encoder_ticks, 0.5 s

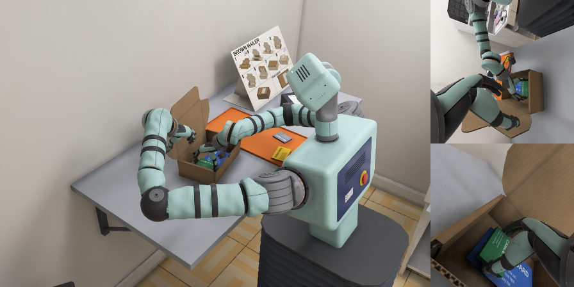R joints 68 32 -61 105 62 -100 98, 522 -8 32, 2 0 -100, 98 21 2, 69, tips 13 -1 104, 18 80 105, 3 81 105. L joints 75 66 -44 103 137 -79 -49, 514 134 216, 40 -20 -89, 39 92 -3, 57, tips 12 -4 104, 18 -74 105, 4 -74 105. Torso joints 205. Base. Camera -336 1014 1098, 50 -63 -59, -78 -62 0
2827,2416,1352,3239,2754,914,3167,69,13,-1,104,18,80,105,3,81,105,2904,2803,1542,3217,3605,1155,1487,57,12,-4,104,18,-74,105,4,-74,105,205,0,0,2048

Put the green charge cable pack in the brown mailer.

2825,2417,1352,3241,2752,916,3167,75,13,-4,104,18,84,105,3,84,105,2904,2803,1542,3217,3605,1155,1487,57,13,-4,104,18,-74,105,4,-74,105,205,0,0,2048
